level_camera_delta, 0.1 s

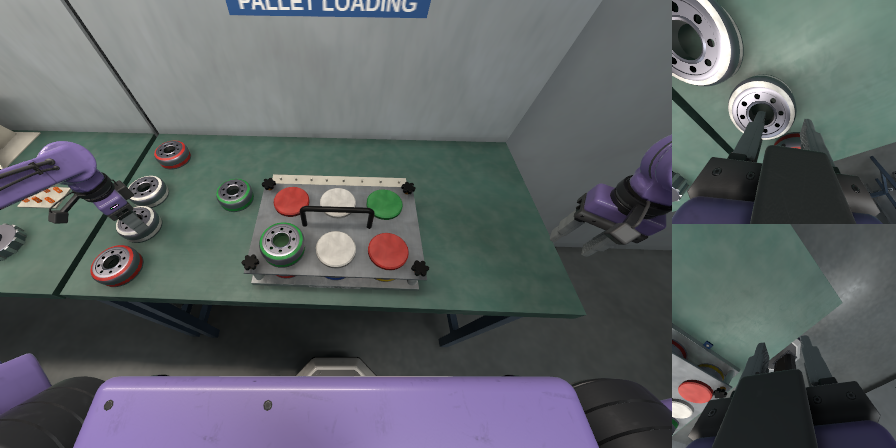R 470 452 251, 0 100 0, 83 0 -56, 48. L -536 580 381, 0 100 0, 76 0 -65, 52. Base. Head 0 57. Camera 646, 0 84 54, 100 0 0

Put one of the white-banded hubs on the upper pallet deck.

R500500500 L498524501500500500500 B500500500
